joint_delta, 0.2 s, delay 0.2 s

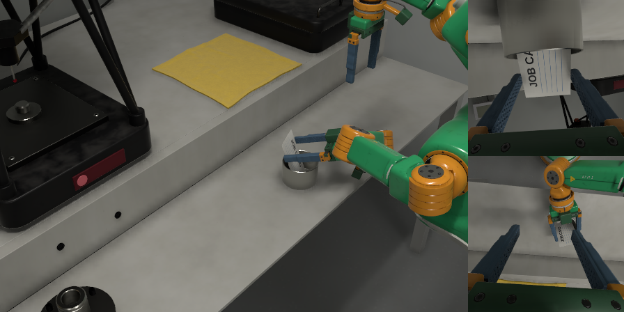R joints 132 7 -102 44 -56 115 -140, 388 -90 324, 0 0 -100, 0 100 0, 80. L joints 82 -15 -121 73 27 -96 124, 499 3 94, 88 32 -34, -34 94 0, 75. Torso joints 715. Camera -199 964 975, 55 -58 -61, -74 -68 -2

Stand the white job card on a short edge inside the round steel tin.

L500505499504499501501497
